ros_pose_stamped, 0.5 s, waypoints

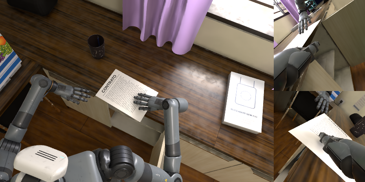R 320 -479 735, 11 5 -99, 70 70 11, 30, tips 58 103 74, 34 144 95, 6 156 98, -22 144 97. L 519 -72 714, -12 -19 -97, 35 91 -22, 24, tips 58 -103 74, 33 -138 102, 6 -149 106, -22 -144 97. Camera -48 -201 1883, 39 -19 -90, -33 -94 5
right_pose: {position: {x: 0.3200, y: -0.4792, z: 0.7354}, orientation: {x: 0.384, y: 0.921, z: 0.045, w: 0.039}}
right_gripper: {position: 0.0304}
right_thumb: {thumb_x: 0.0580, thumb_y: 0.1031, thumb_z: 0.0739}
right_index: {index_x: 0.0335, index_y: 0.1443, index_z: 0.0950}
right_middle: {middle_x: 0.0056, middle_y: 0.1558, middle_z: 0.0978}
right_ring: {ring_x: -0.0219, ring_y: 0.1442, ring_z: 0.0969}
left_pose: {position: {x: 0.5193, y: -0.0724, z: 0.7140}, orientation: {x: -0.183, y: -0.977, z: 0.103, w: 0.043}}
left_gripper: {position: 0.0240}
left_thumb: {thumb_x: 0.0581, thumb_y: -0.1031, thumb_z: 0.0742}
left_index: {index_x: 0.0327, index_y: -0.1378, index_z: 0.1025}
left_middle: {middle_x: 0.0056, middle_y: -0.1494, middle_z: 0.1059}
left_ring: {ring_x: -0.0219, ring_y: -0.1443, ring_z: 0.0971}

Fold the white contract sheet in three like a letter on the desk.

right_pose: {position: {x: 0.3238, y: -0.4853, z: 0.7316}, orientation: {x: 0.352, y: 0.935, z: 0.033, w: 0.034}}
right_gripper: {position: 0.0151}
right_thumb: {thumb_x: 0.0577, thumb_y: 0.1028, thumb_z: 0.0740}
right_index: {index_x: 0.0335, index_y: 0.1418, index_z: 0.0967}
right_middle: {middle_x: 0.0056, middle_y: 0.1471, middle_z: 0.1073}
right_ring: {ring_x: -0.0218, ring_y: 0.1441, ring_z: 0.0966}
left_pose: {position: {x: 0.4965, y: -0.0952, z: 0.7137}, orientation: {x: -0.182, y: -0.977, z: 0.103, w: 0.044}}
left_gripper: {position: 0.0252}
left_thumb: {thumb_x: 0.0582, thumb_y: -0.1030, thumb_z: 0.0735}
left_index: {index_x: 0.0337, index_y: -0.1423, index_z: 0.0960}
left_middle: {middle_x: 0.0056, middle_y: -0.1527, middle_z: 0.1017}
left_ring: {ring_x: -0.0219, ring_y: -0.1444, ring_z: 0.0963}
